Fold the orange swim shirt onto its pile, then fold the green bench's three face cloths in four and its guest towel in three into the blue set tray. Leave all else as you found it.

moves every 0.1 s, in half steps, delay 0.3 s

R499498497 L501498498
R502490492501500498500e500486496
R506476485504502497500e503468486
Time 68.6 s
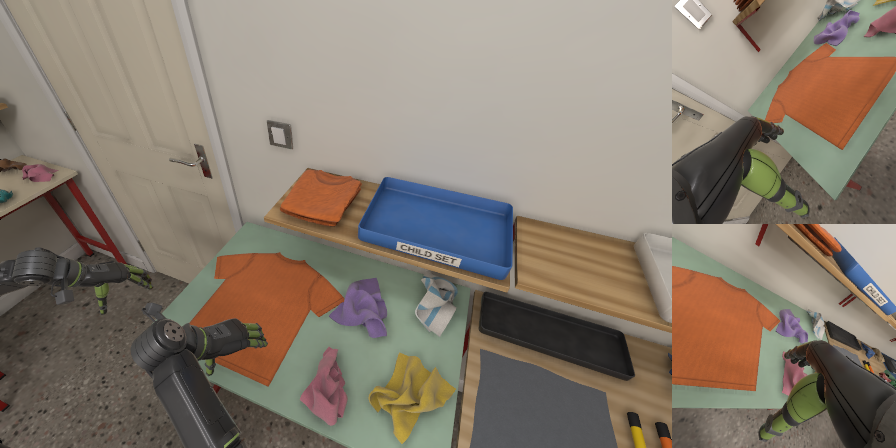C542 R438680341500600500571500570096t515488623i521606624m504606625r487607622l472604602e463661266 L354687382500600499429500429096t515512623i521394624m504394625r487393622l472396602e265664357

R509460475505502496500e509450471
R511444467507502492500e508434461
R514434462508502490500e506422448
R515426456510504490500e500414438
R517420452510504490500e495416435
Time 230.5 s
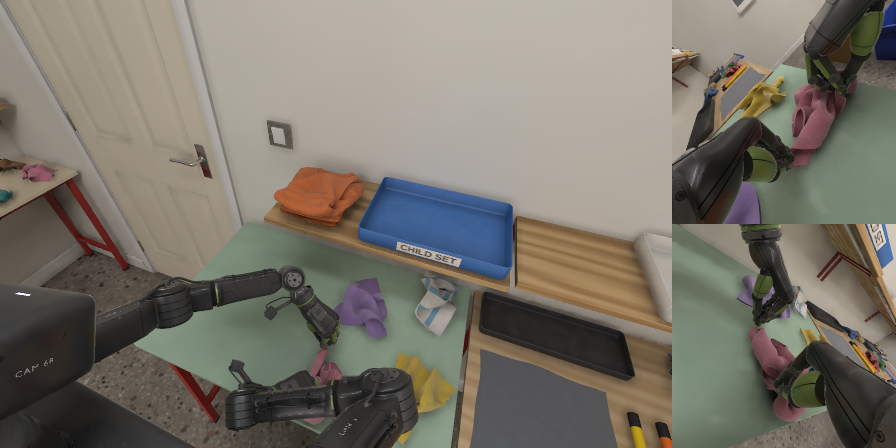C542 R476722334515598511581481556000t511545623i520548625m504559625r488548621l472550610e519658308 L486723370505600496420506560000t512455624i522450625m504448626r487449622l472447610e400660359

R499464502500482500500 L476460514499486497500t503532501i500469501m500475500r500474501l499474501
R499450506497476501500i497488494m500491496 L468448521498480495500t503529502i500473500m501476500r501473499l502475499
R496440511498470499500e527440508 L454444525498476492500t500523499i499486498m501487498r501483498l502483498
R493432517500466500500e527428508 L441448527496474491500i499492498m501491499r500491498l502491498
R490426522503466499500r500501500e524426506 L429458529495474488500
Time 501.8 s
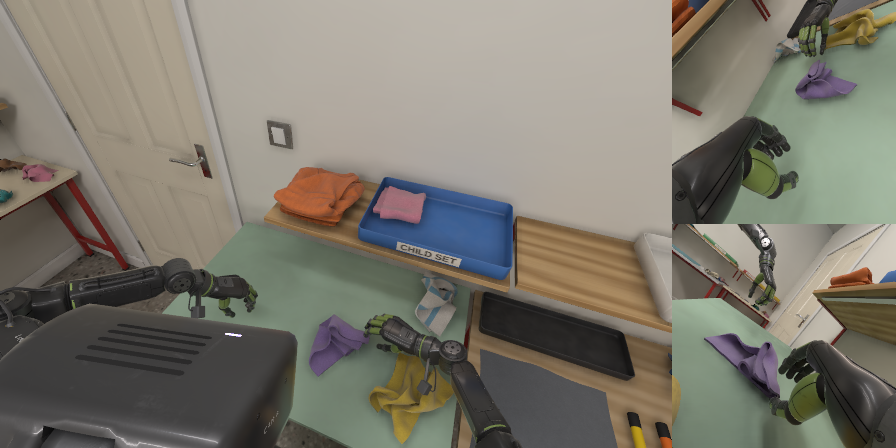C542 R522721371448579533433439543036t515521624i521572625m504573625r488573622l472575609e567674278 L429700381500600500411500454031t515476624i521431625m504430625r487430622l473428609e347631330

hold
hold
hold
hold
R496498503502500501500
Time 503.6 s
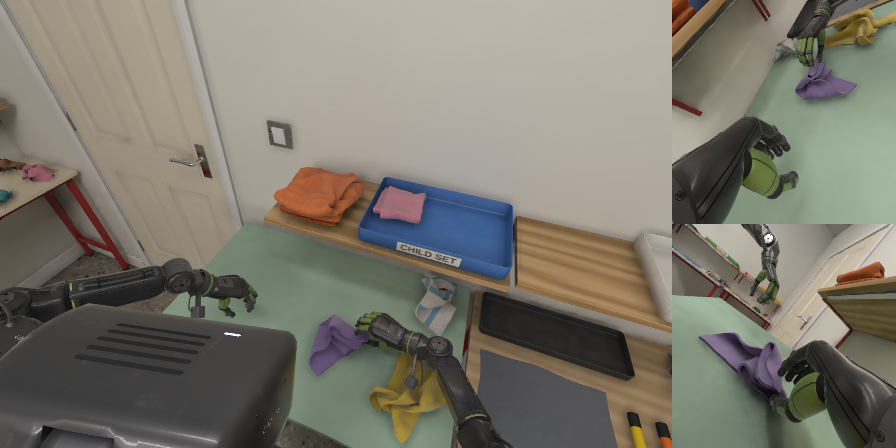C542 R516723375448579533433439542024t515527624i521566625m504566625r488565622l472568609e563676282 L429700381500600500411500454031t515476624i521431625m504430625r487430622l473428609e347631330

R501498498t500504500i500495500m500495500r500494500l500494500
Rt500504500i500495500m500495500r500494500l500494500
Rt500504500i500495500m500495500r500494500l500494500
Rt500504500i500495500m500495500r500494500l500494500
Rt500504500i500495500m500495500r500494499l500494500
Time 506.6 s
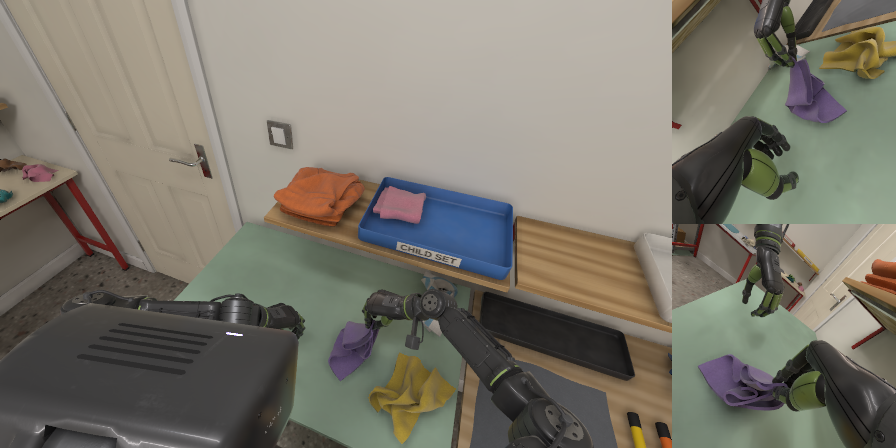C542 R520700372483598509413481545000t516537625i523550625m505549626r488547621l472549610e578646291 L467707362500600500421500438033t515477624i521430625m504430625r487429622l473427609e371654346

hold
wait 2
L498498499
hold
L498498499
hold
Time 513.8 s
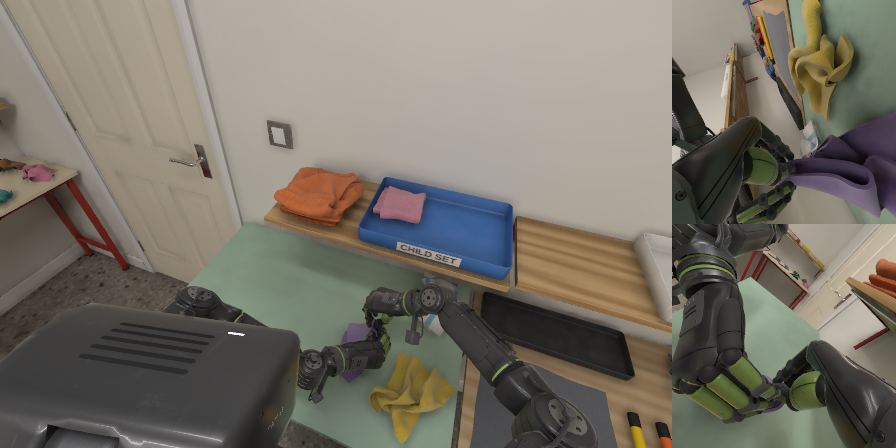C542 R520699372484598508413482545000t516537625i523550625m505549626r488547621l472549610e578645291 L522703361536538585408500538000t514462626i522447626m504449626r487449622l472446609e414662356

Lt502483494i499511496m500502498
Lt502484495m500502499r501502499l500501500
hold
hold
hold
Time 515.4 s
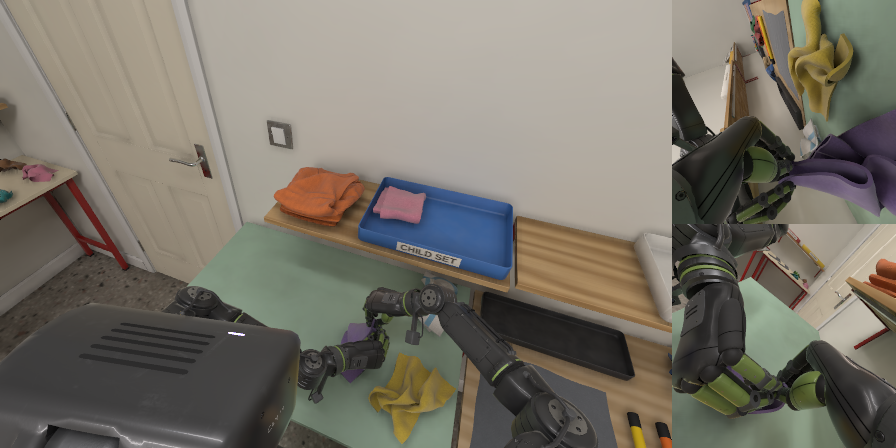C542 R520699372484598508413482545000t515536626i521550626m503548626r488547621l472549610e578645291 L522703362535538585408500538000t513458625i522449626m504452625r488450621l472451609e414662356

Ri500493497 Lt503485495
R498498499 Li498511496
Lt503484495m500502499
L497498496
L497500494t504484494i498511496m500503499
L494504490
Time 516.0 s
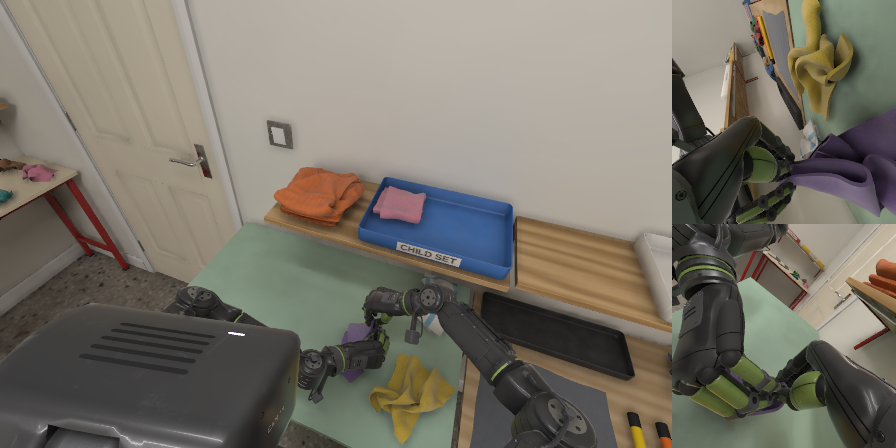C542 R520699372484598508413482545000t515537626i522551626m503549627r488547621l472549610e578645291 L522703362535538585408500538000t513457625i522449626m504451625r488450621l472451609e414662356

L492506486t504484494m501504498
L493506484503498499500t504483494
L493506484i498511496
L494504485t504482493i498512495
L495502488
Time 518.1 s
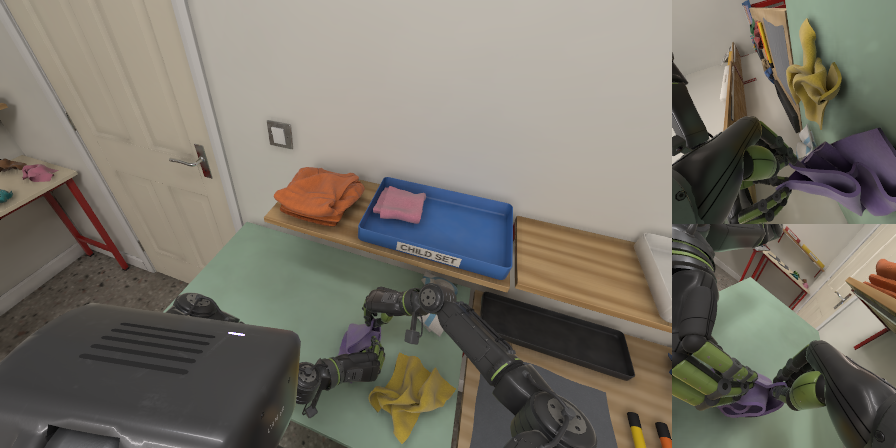C542 R520699372484598508413482545000t515537626i522551626m503549627r488547621l472549610e578645291 L517705354533543584407500536000t513448622i524454624m503448626r488452621l472451609e412665354

L493496492
hold
hold
hold
hold
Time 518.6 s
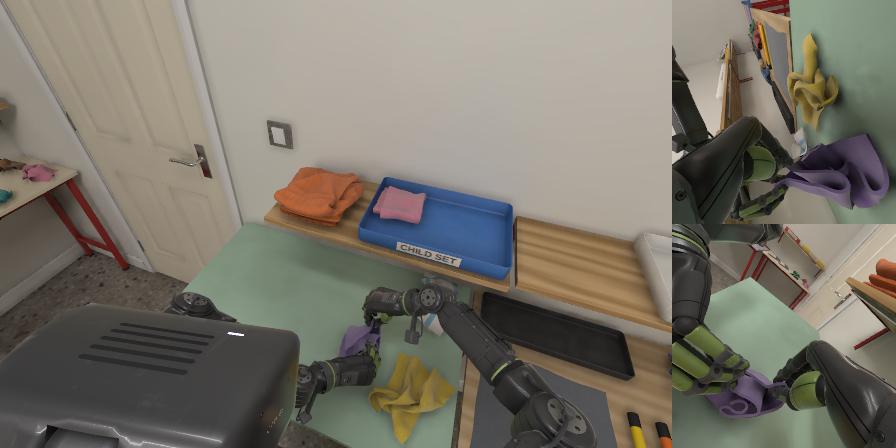C542 R520699372484598508413482545000t515537626i522551626m503549627r488547621l472549610e578645291 L515705351530547583406499535000t508449622i518455623m504444628r488454620l472451609e411665354

Rt501514495i498491497m501495497
Rt501520492i498488495m501493496
Rt502525490i498486494m501492496
hold
hold
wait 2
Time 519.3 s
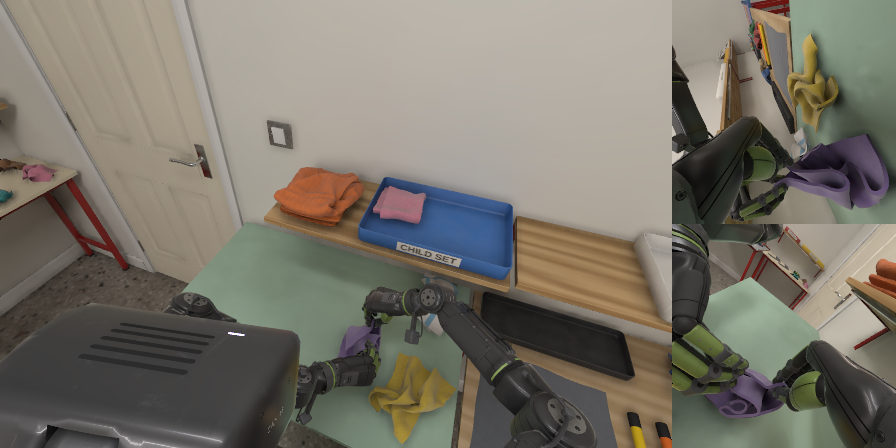C542 R520699372484598508413482545000t515538625i524549625m504549626r488547621l472549610e578645291 L515705351530547583406499535000t508449622i518455623m504444628r488454620l472451609e411665354

R497494496500504500500 L491494500495502502500
R498490492500512500500 L481488501489502503500e485476515
R498486487500518500500e518480485 L469482501484502505500e473464519
R495482484500524500500 L461480501480502507500
R495478484502528501500 L453474501475502509500
R494480483502530501500 L451474502472502509500
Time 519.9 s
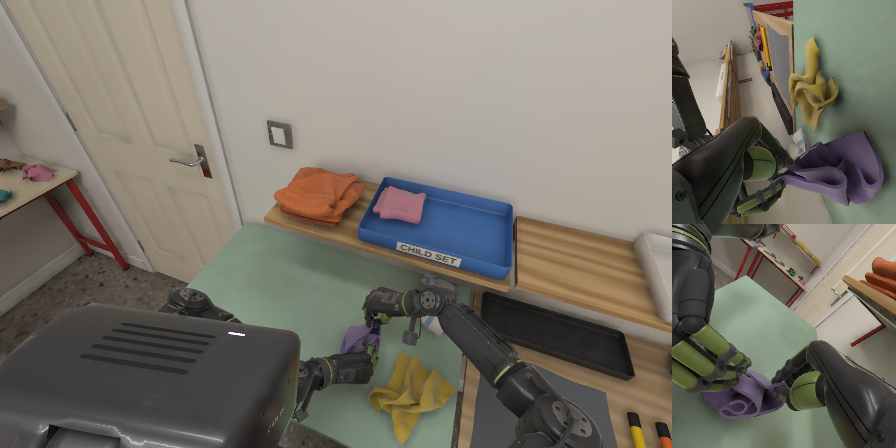C542 R520698371484598509416482552000t516538625i525549625m504549626r488547621l472549610e580643289 L511703351530554579407500536000t508448622i518455624m504444628r488454620l472451609e408661357

R495478481502532501500 L451472502471502511500
R495476481501532503500 L450472504471502511500
R493476484501530503500 L451470509472502509500
R492474489500528500500 L454468518474500510500
R493472492500528500500 L454466520473500512500e463416505
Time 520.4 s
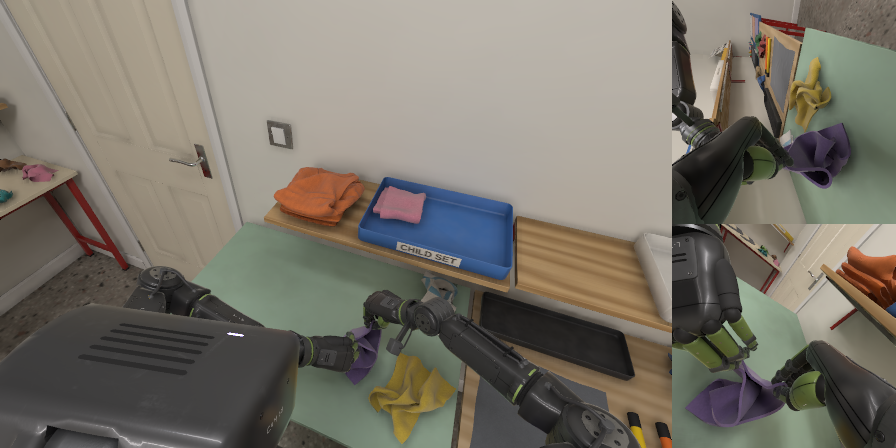C542 R519692367487598515434480573000t515538625i525549625m504549627r488547621l472549610e585635283 L498697352526574562408500538000t509448622i518455623m504444628r488454620l472451609e395646361

R492472493500528500500 L455466523473500512500e465410501
R493474492500528500500 L455466523474500510500
R495472493500526500500e498500503 L455464523474500510500
R494474494500526500500e495500509 L455466523473500512500
R492474493500528500500e493502512 L457466524474500510500
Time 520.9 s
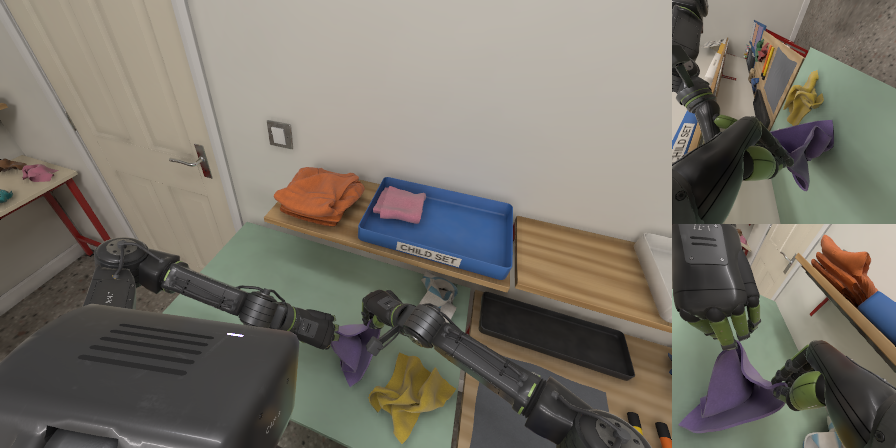C542 R517685365491598518457480588000t515538625i525549625m504549627r488547621l472549610e586635281 L485689358517590540408500538000t509448622i518456623m504444628r488454620l472451609e384625361

R490474492500526500500 L459468528475500509500
R490474492498524499500 L462470531477500508500
R490476494498524499500 L465470538482500508500
R488478493498524499500 L469472540482500508500
R489478491498524499500 L469472540482500508500
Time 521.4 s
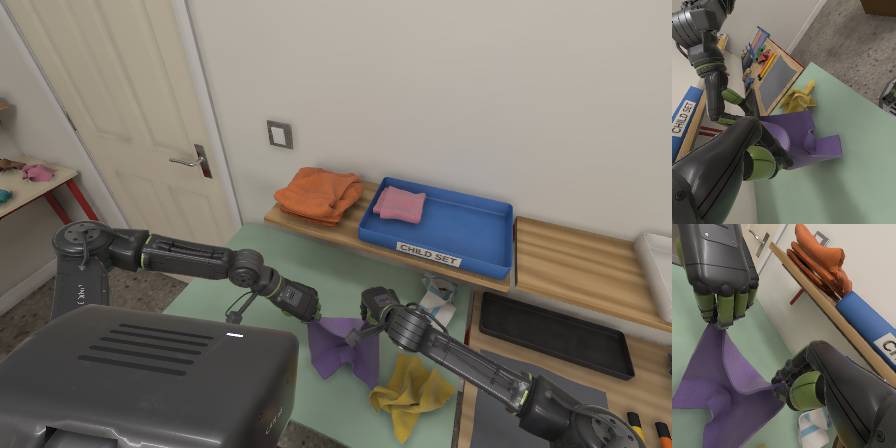C542 R516679364495598519477480595000t515538625i525549625m504549627r488547621l472549610e585635284 L474681365509597521408501538000t509448622i518456623m504444628r488454620l472451609e376614357

R489478491498524499500 L470472538483500506500
R490480494497522501500 L471474536485500506500
R491482495498518499500 L474476534487500507500
R494484494498514499500 L481480526490500506500
R494488494498510499500 L487486516494500503500
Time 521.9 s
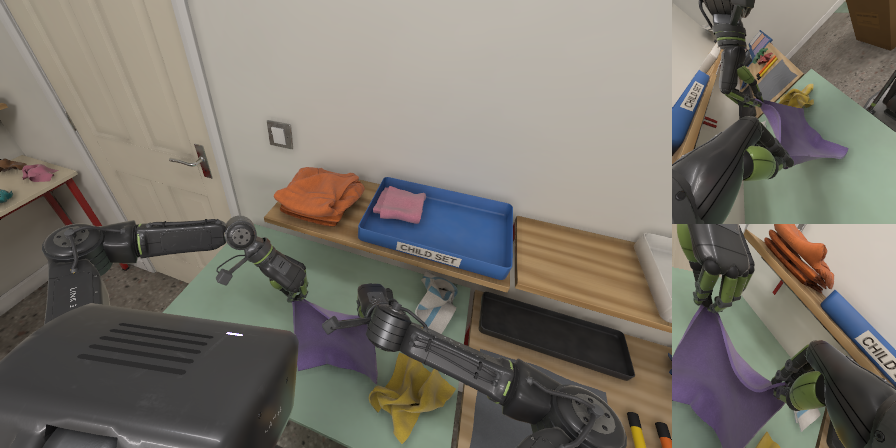C542 R513673363500598518501482598000t515538625i525549625m504549627r488547621l472549610e581635291 L465674377503600504408501538000t509448622i518457623m504444628r488454620l472451609e375615356

R498494495498506499500 L494492506496500503500
hold
hold
hold
hold
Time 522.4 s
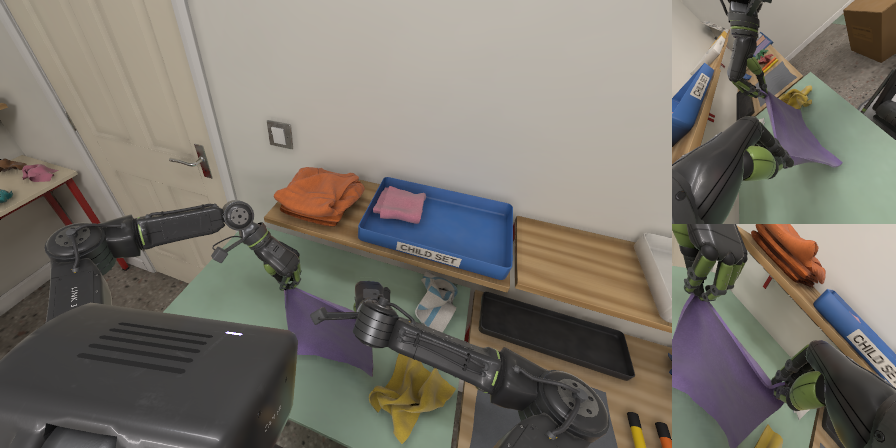C542 R512671362502599517507483598000t515538625i525549625m504550627r488547621l472549610e578634295 L462672380500600500408500538000t509448622i518457623m504444628r488454620l472451609e376615357

hold
hold
hold
hold
hold
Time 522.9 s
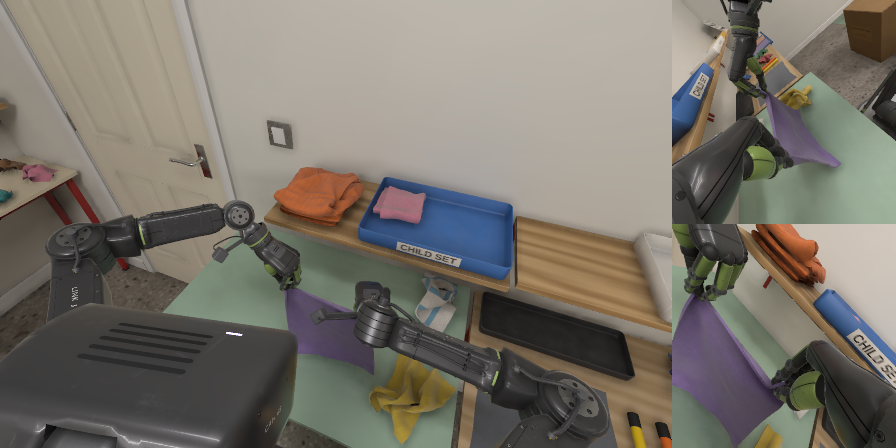C542 R512671362502599517507483598000t515538625i525549625m504550627r488547621l472549610e578634295 L463672380500600500408500538000t509448622i518457623m504444628r488454620l472451609e376615357

R504500497 L501490498504500497500
R504504497502500501500 L503484499509500496500
R504512500 L504486505512500495500
R506520506502500501500 L507496508514500496500
R509528512504502500500e500512496 L507510516515500494500e500498500
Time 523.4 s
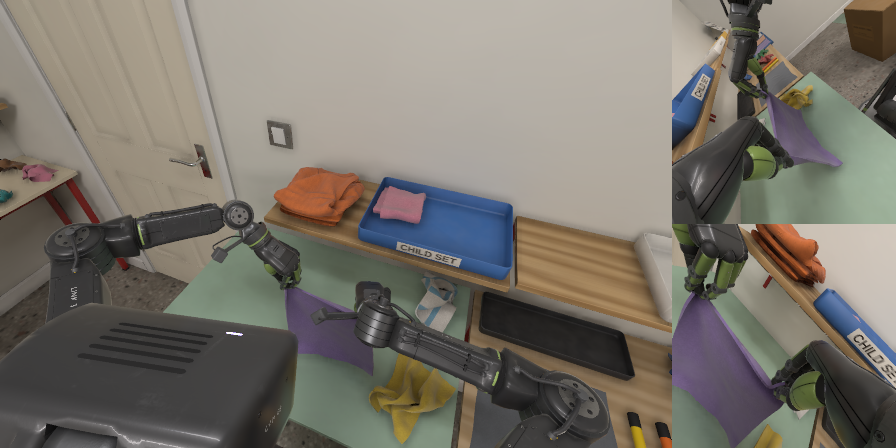C542 R512672362501598517507482598000t515538625i525549625m504550627r488547621l472549610e579634294 L463670380502600504408501538000t509448622i518457623m504444628r488454620l472451609e375615356

R509532517 L508524518515500494500
R509536517504500500500 L509530521516500495500
R509536517 L508534518516500495500
R511536518504500500500 L509534517516500493500
R510534519505500498500 L508534518516500493500
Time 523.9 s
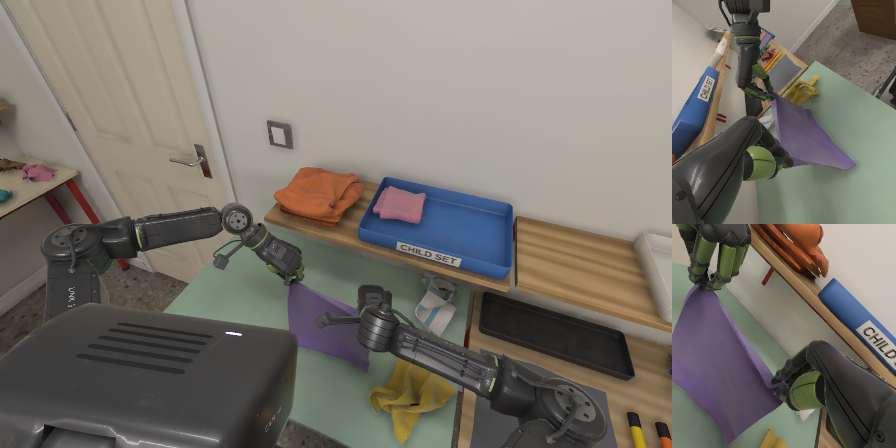C542 R514681367501598520507480598000t515538625i525549625m504550627r488547621l472549610e578638293 L465675386507598517408500538000t509448622i518457623m504444628r488454620l472451609e375615356

R508536518505500498500 L506536517515500494500
R510534519506500501500 L506536517514500496500
R510536519506500501500 L508536518515500494500
R511536518e496514500 L509534517515500494500
R507536516 L507536516511500497500e510512506
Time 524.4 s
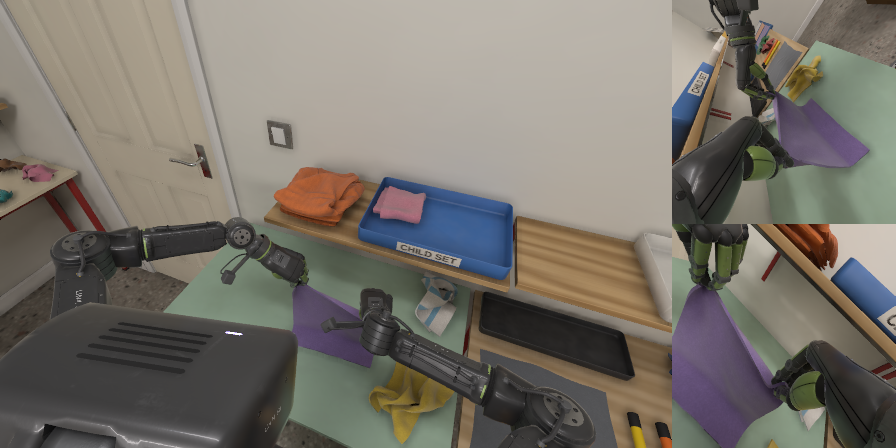C542 R517691373501597525507475597000t515538625i525549625m504550627r488547621l472549610e577645292 L468685392513595530408500538000t509448622i518457623m504444628r488454620l472451609e375621357

R508534518 L507536516508498498500
R507534516 L507532516506498497500
R507530513 L507530513505500498500
R506520510 L504522509
R504514505 L503514506504500497500
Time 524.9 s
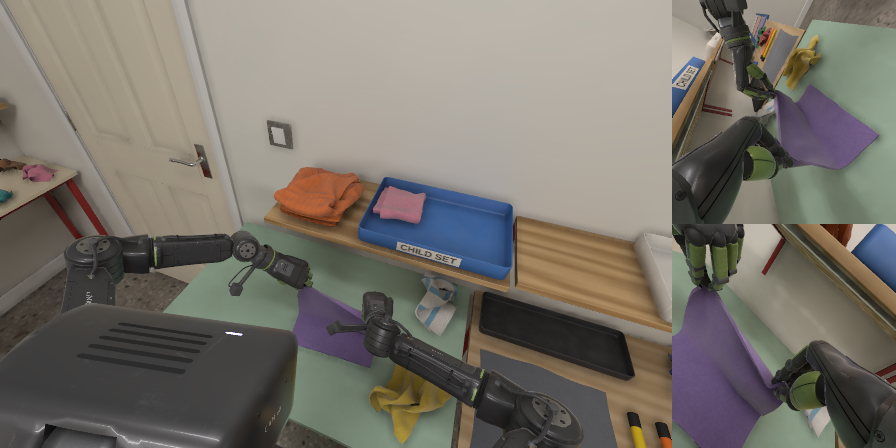C542 R519701378502597525507475596000t515538625i525549625m504550627r488547621l472549610e575649292 L470695397515591537407500538000t509448622i518457623m504444628r488454620l472451609e378625358

R502506501 L502506501
hold
hold
hold
hold
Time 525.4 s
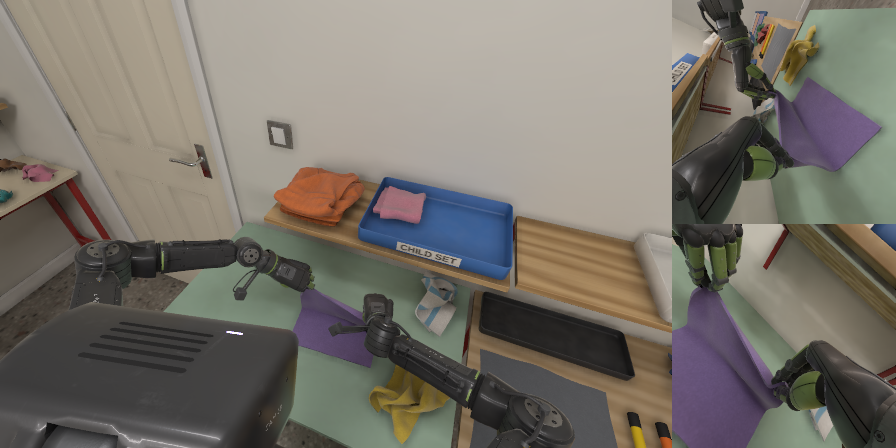C542 R519704379502597526507474596000t515538625i525549625m504550627r488547621l472549610e574651293 L471699399517591539408501538000t509448622i518457623m504444628r488454620l472451609e379628358

hold
R503498499
R503504502503500499500 L501502498
R504508505504500500500 L501506498
R507514508504500500500 L500510500
R508520511507500499500 L500514500
R505524507507500499500 L498520495501500503500
R503522499509500500500 L498524487
R500520488509500500500 L496526479
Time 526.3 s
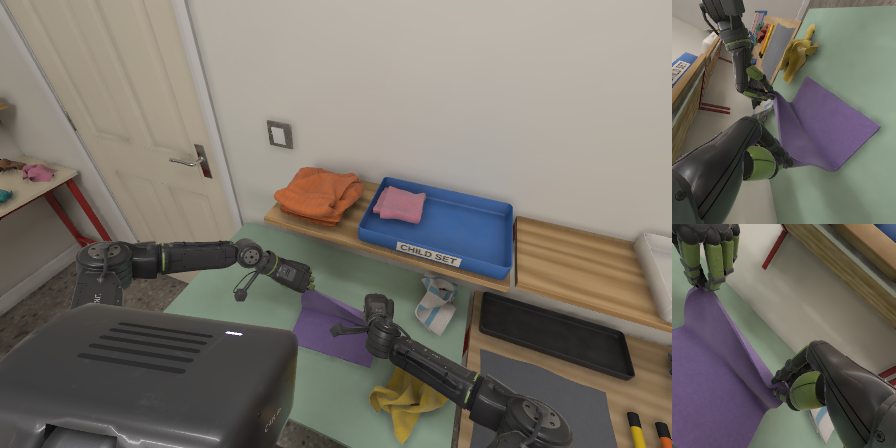C542 R521707381502596528507472596000t515538625i525549625m504550627r488547621l472549610e573654292 L471701399517591539408501538000t509448622i518457623m504444628r488454620l472451609e380630359

R496520479507500499500e501516487 L494526474
R495520476507500499500 L492526473
R495520476507500499500 L492526473e497502498
R495518476505500498500 L493526471
R494516474505500498500 L492524473497498501500
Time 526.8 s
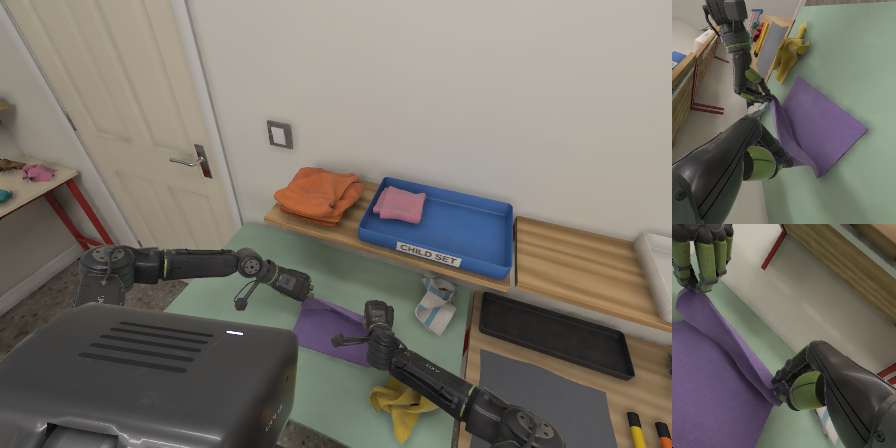C542 R520713380502594535507465593000t515539625i525549625m504550627r488547621l472549610e573659288 L469708395516591539408499538000t509448622i518457623m504444628r488454620l472451609e379632358

R494516474504500500500 L492524470
R494516474504500500500 L492524470496500503500
R494516474504500500500 L493522471495502502500
R492516473504502500500 L493522471495500502500
R494514474504502500500 L492522470
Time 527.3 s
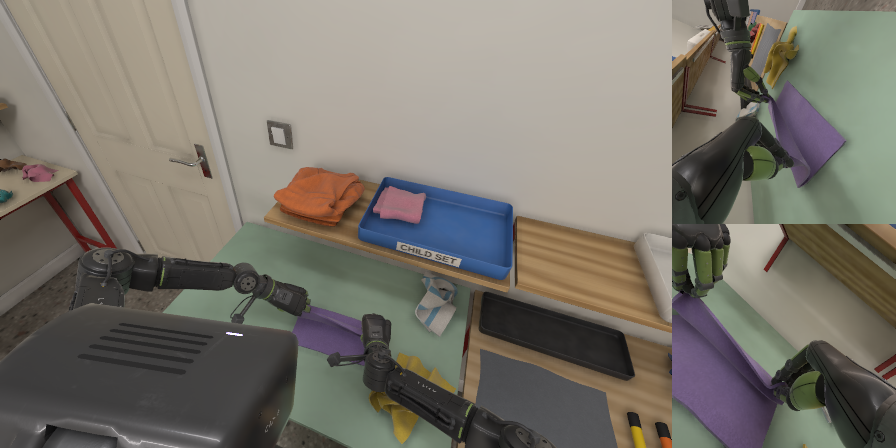C542 R519718374503592540507460592000t515539625i525549625m504550627r488547621l472549610e573664283 L467715388515591538407500537000t509448622i518457623m504444628r488454620l472451609e378633357

R492514473504500500500 L492520468496500503500
R493512476e500506488 L493518471495500502500
R493508476503500499500e499504493 L494516474
R496506482 L496512479497500501500
R497506485 L495508484
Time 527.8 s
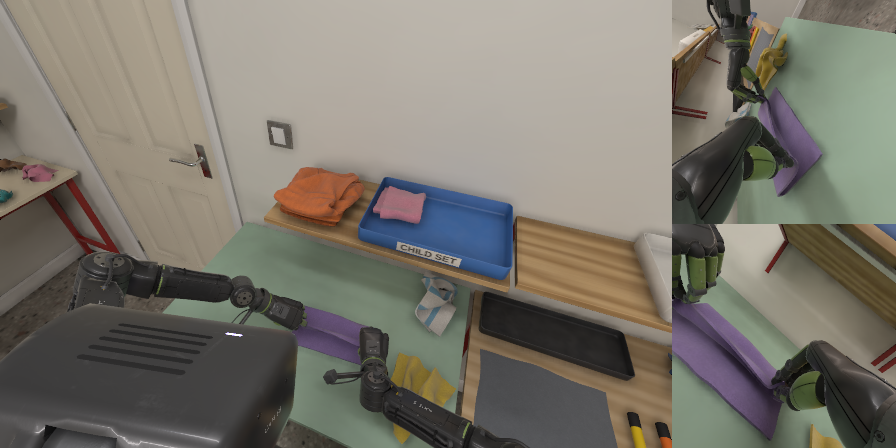C542 R516723366503590543507457590000t515539625i525549625m504550627r488547621l472549610e572669279 L464722380513593533407500538000t509448622i518457623m504444628r488454620l472451609e377635356

L499502490499500502500
hold
hold
hold
R499500497 L498498495
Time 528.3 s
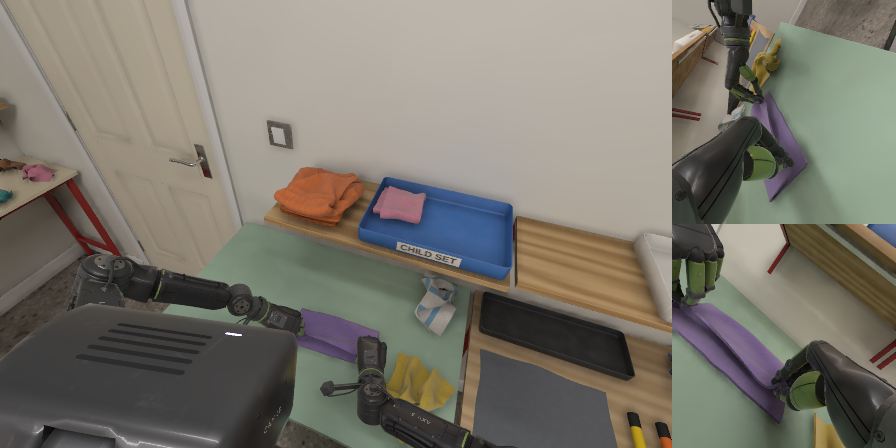C542 R516724364504590544507456589000t515539625i525549625m504550627r488547621l472549610e572670277 L463725377513594532407500537000t509448622i518457623m504444628r488454620l472451609e377635356

R498500495 L498500492
R498500492 L497502489e500500500
R499500490 L495502488e500498500
R499500490500498500500 L496502491500502500500e498500499
R499500493 L498500492e498500499
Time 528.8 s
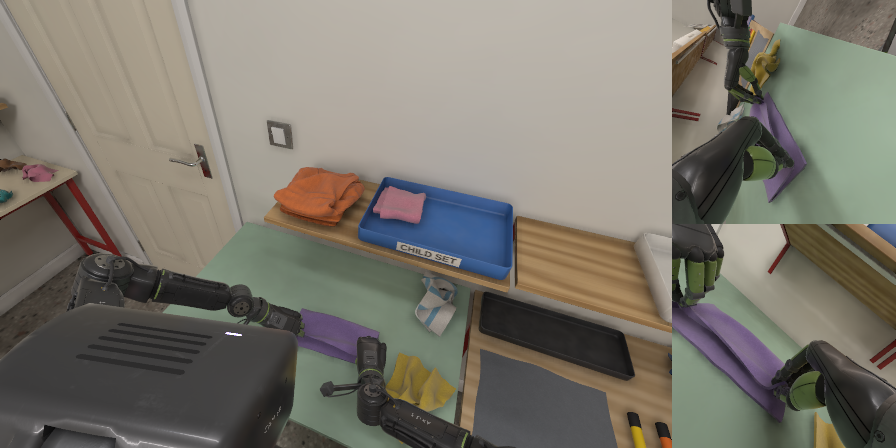C542 R515725363503590544507456590000t515539625i525549625m504550627r488547621l472549610e572670277 L463725375512594532407500538000t509448622i518457623m504444628r488454620l472451609e376635356

L497500494
R499498497
hold
hold
R502496497 Lm501512494r500499501
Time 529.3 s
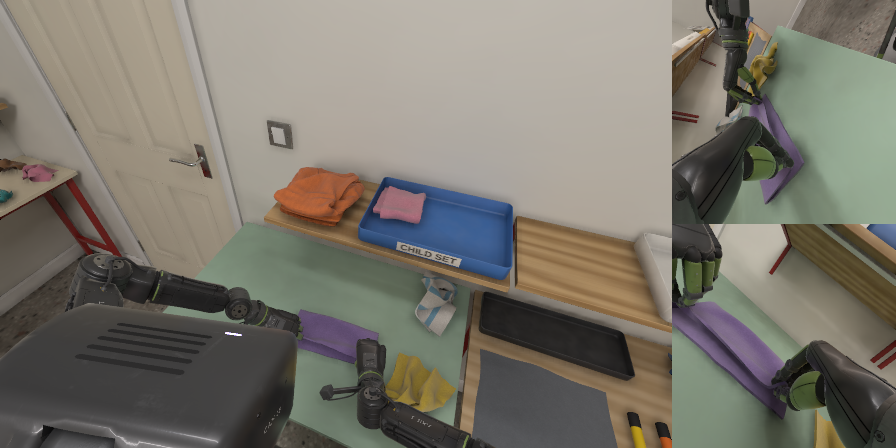C542 R515725362503590544506456590000t515539625i525549625m504550627r488547621l472549610e572670276 L462726374513594532408500538000t509448622i518457623m504444628r488454620l472451609e376635356

R501492494t502515494i496494497m501498497r499505501l499505500 L499496497t507494497i502501499m500507495r500495501l499495501
R501490494t501500498i497507500m500511500r500510501l498514501 L499492497501498498500t506511502i502490502m500495499r499486502l499490501
R501490494500502500500t501489499i497516500m500513499r499522502l499521501 L499490497t505521503i501477504m500491498r500482502l500484500
R501490494t501486501i499516501m500515499r500515500l501515500 Lt505520503i501482502m500490499r500487500l500488500
R499490493t501487501i498514500r500509499l502507499 L499494497t505520503i501481501m500494498r500492500l499490499
R500494496t500495501i499506500m500505500l502502499 Li501492499l501495499
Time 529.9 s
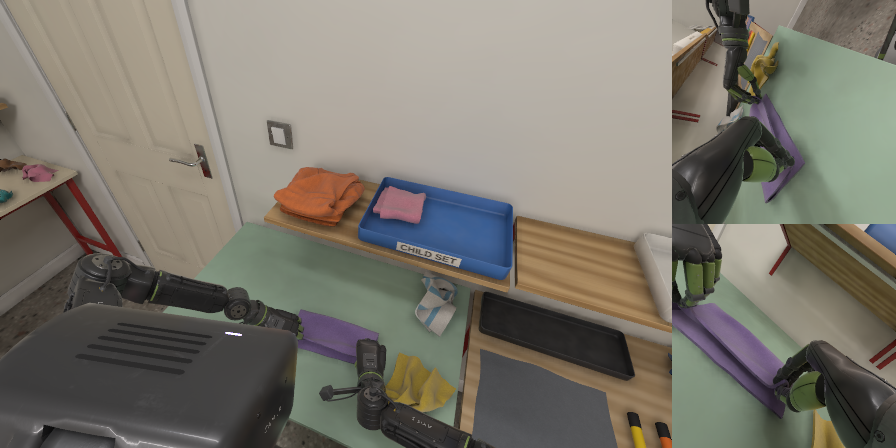C542 R515723361504590544507456590011t515534624i522559625m504561626r487563623l470566611e573669276 L462725374513594532407500538001t511458623i520447626m504438626r487438622l472438610e375634355

Rt500499500i500501500m500501500
L501498498
Ri500499500r500501500
R499498497 L501496498
R499494490497498501500 L497488496497498501500
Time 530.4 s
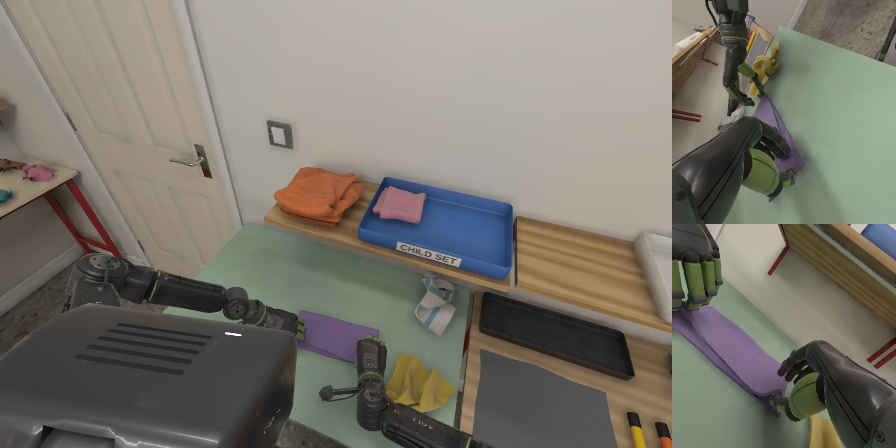C542 R515723360503590544507456590027t515526625i521568626m504568626r487567622l473570610e573669276 L462724374513594532407500538024t515472624i521434625m504434625r487433622l473432609e375634355

R498490483 L493478496495494502500
R500484475495496502500 L489466496492490502500
R500480470490494501500 L484458496488488505500
R497476480487488499500 L478456499486484504500e476470489
R495476493486482497500 L469460503487478502500
R494478503486476497500e521450523 L462468506486474501500
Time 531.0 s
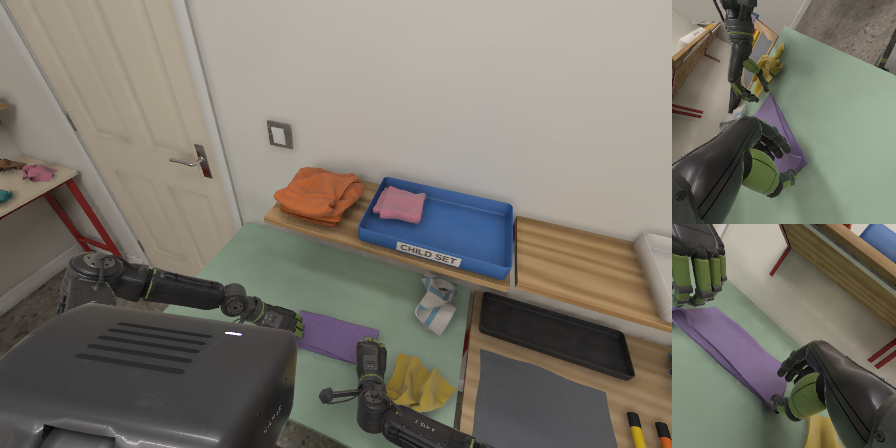C542 R514720356501592539505461592026t515526625i521567626m504568626r487568622l473570610e576667274 L459718374509596527405500532024t515472624i521434625m504434625r487433622l473431609e371631354

R494476510486472497500 L458472509486474501500
R497476514484472496500 L457474511486472501500
R497476514484472496500 L457476511486472501500
R495476513484472496500 L457474508486472501500
R495476513483472497500 L458474509487472499500
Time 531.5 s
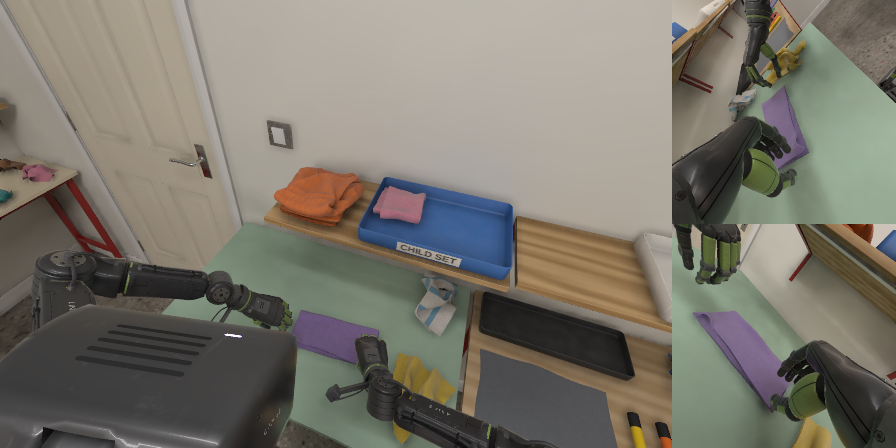C542 R513715357497596526483474595026t515526625i521567626m504568626r487568622l473570610e581654280 L449710376503599515400502508024t515472624i521434625m504434625r487433622l473431609e363625348

R496476511485474498500 L460476510487474499500
R496478511488476498500 L463480509488478500500
R498484508490482497500 L472482505492482502500
R500488504492488498500 L482486504493486501500
L493492501
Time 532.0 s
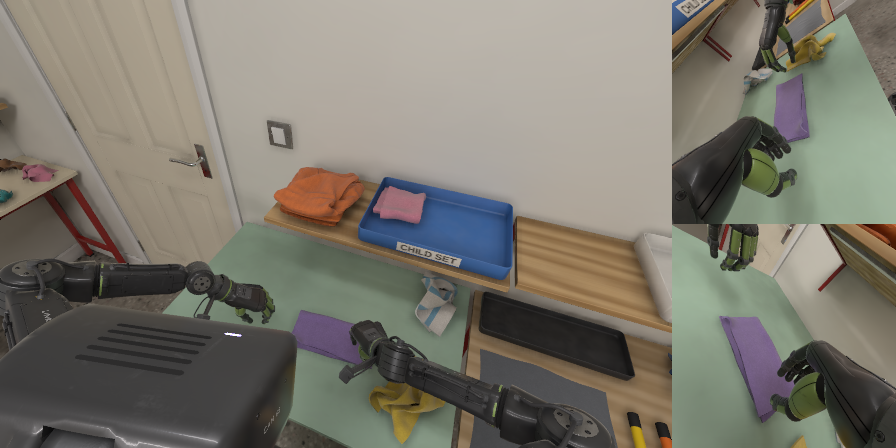C542 R511709360495599511459488590026t515526625i521567626m504568626r487568622l473570610e581638289 L437704378501600503401501484024t515472624i521434625m504434625r487433622l473431609e355624340

R501496498
R501498498
hold
R498498499500498500500t500495500i500506500m500505500r500505500l500506500
R494500503500492500500t500483500i500517500m500517500r501512500l500518500
R491502509498486499500t500476500i500524500m500518500r501519501l499523498
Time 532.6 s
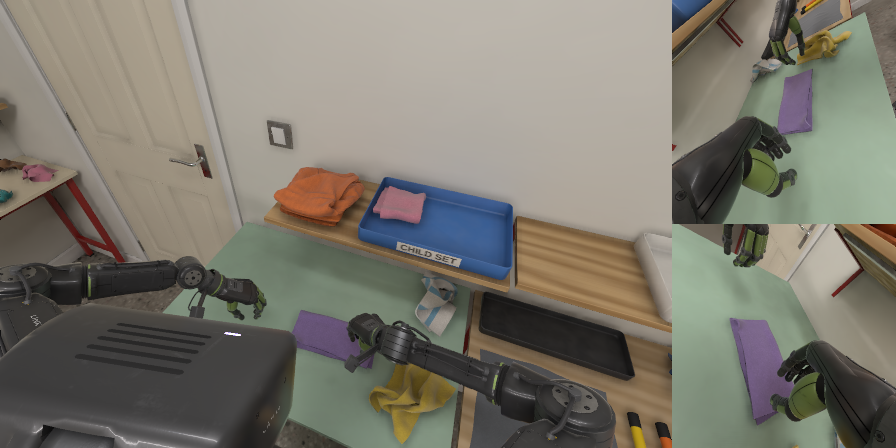C542 R511708361496600508454491588026t515526625i521567626m504568626r487568622l473570610e581634292 L435703379500600500402500478024t515472624i521434625m504434625r487433622l473431609e353623338

R484504516497480496500m500516500e473466540
R478504522497474496500m500510499r500513499l500507498
R475506525497470498500
R476506526497470498500e446454555 Le501500503
R479504529498472495500e453482543 Le501500503
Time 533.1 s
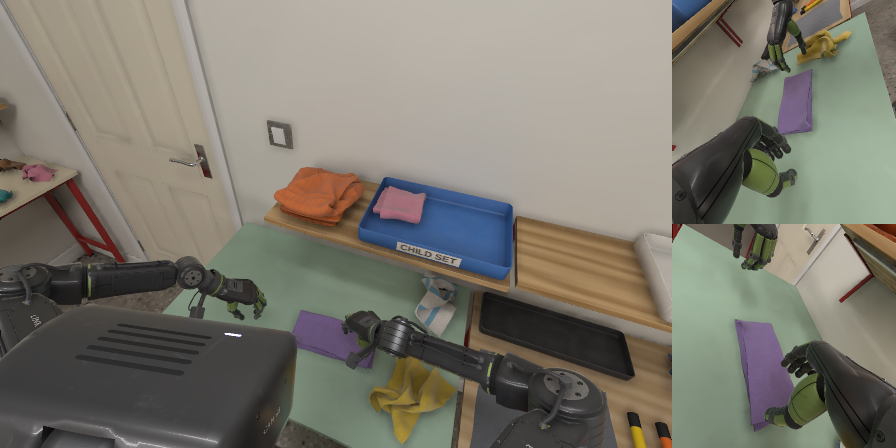C542 R508709365496600505441494580073t515502625i521592626m504590626r488589623l472594608e576627299 L435703379500600500402500478024t515472624i521434625m504434625r487433622l473431609e353623339

R476504530498470495500e466524529
R473506528497468496500e473554519
R472510526497466498500e470564517
R473516524498464499500e462566518
R476522523500462500500e455564519 L499498497
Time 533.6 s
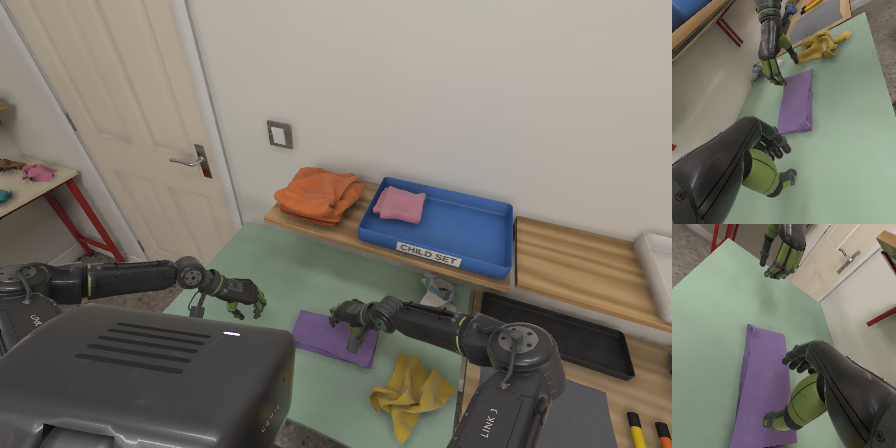C542 R501711373499600502421499561076t515501625i521592626m504592625r488593621l472594607e565627309 L435703379501600500402500478024t515472624i521434625m504434625r487433622l473431609e353623339

R478528520500464500500
R482530515502470501500
R488532509503480499500
R496532503503490499500
R500524500
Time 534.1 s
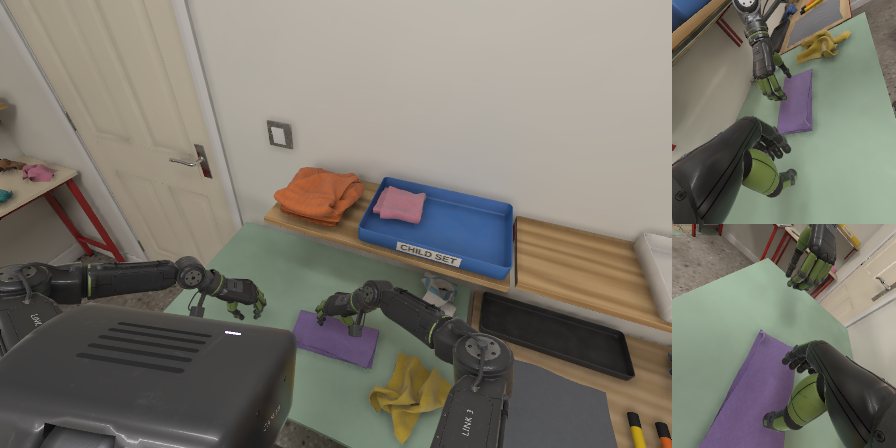C542 R494718380499600500406500533076t515501625i521592626m504592625r488593621l472594607e553643314 L435703379501600500402500478024t515472624i521434625m504434625r487433622l473431609e353623338

R501512498500500500500
hold
hold
R502498497
R504508497
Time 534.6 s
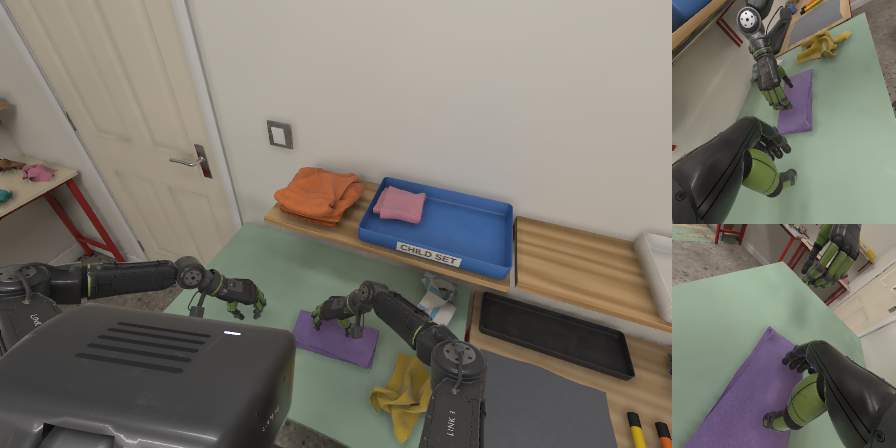C542 R494723381500600500404500529076t515501625i521592626m504592625r488593621l472594607e549647315 L435703379500600500402500478024t515472624i521434625m504434625r487433622l473431609e353623338

R504520500
R503526499
R503526499
R503518499
R503510499
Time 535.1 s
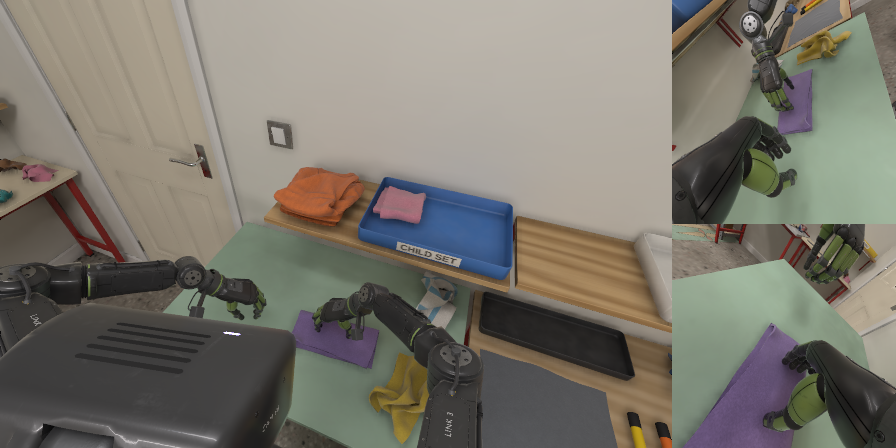C542 R494728381500600500404500529076t515501625i521592626m504592625r488593621l472594607e548650314 L435703379500600500402500478024t515472624i521434625m504434625r487433622l473431609e353623338

R504508497m500501501
R504506497t499502500
R504506497
R504504497
hold
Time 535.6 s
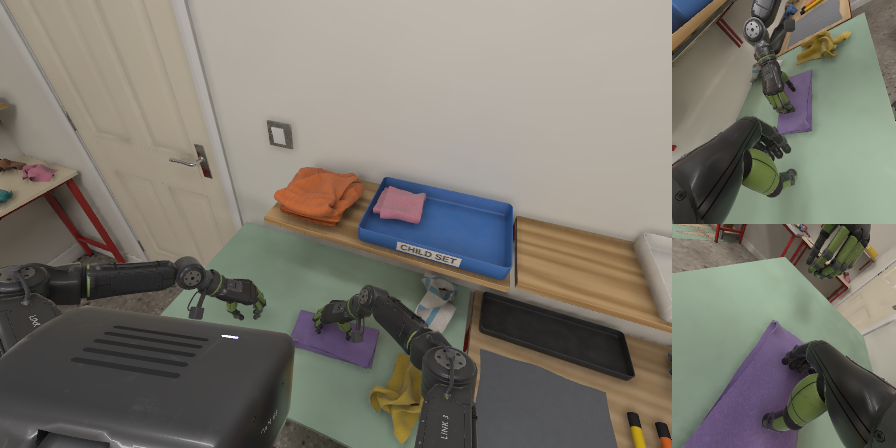C542 R494729381499600500404499528077t515500624i521592626m504592625r488593621l472594607e546652314 L435703379500600500402500478024t515472624i521434625m504434625r487433622l473431609e353623339

hold
Rt499506500i500496500m500495500r500495500l500496502
hold
R504502497i500496500m500495500r500494500
Rt500505500i500495500m500495500r500495500l500494501
Rt500506500i500495500m500495500r500495500
Ri500495500m500495500r500495500l500495500
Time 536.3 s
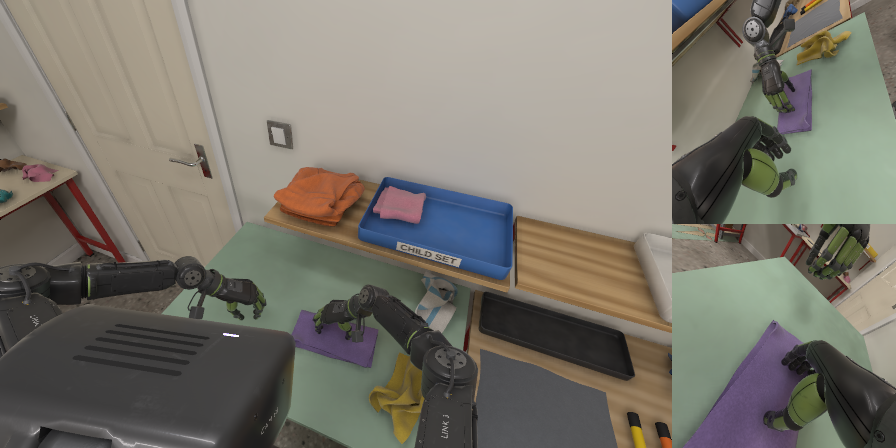C542 R494729381499600500404499529070t515504624i521589625m504589625r488587621l472590609e546651314 L435703379500600500402500478024t515472624i521434625m504434625r487433622l473431609e353623339

Rt500506500i500495500m500495500r500495500l500497500
Rt500506500i500495500m500495500r500495500l500497500
R502504497i500495500m500495500r500495500l500496500
Rt500506500i500495500m500495500r500495500
Ri500495500m500496500r500495500l500497500
